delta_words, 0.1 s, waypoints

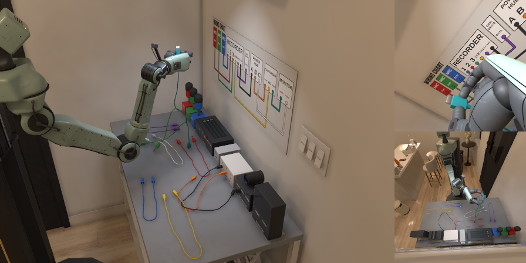R -95 564 1627, -12 4 99, 99 8 11, 6, tips 22 38 128, 24 73 131, 8 54 76, -13 51 67. Base. Camera 1894, -1 52 85, 100 1 0

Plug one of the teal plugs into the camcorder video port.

R right 0 close 6t501510496i502489495m500499500r500500500 B501500500
